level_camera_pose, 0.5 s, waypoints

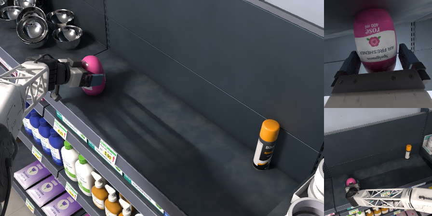R -223 874 1136, 67 43 61, -67 0 74, 94. Camera 956, 1 67 74, 100 -2 0
R444718534567543561433500574094

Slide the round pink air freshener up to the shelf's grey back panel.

R444717534567542561432500574077
